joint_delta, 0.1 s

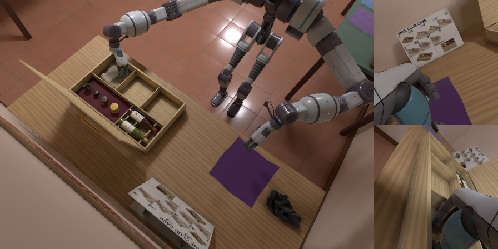R joints 53 47 -5 68 79 -80 -83, 761 -576 856, 25 -7 -97, 40 92 4, 26, tips 21 35 153, 30 81 155, 6 82 155. L joints 82 70 -62 113 59 -60 48, 708 334 994, 0 -14 -99, -100 1 0, 50, tips 21 -23 153, 30 -93 154, 6 -93 155. Torso joints 480. Base. Camera 1326 247 2197, -36 -18 -91, -60 80 8

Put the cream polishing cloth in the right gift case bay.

R500500500499500501499501t500500500i500500500m500500500 L500500500500500500500501t500500500i500500500m500500500 B500500500
